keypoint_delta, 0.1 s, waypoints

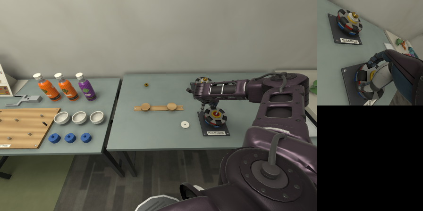R 264 578 473, 6 100 -4, 80 -2 60, 55, tips 13 5 104, 20 73 106, 5 74 106, -8 34 55, -18 33 50. Base. Head -31 50. Camera 690, 0 77 64, 100 0 0

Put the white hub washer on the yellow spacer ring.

R431528485503500492485501524t500501500i500500500m500499500r500501499l500500500 B500500500 E501500
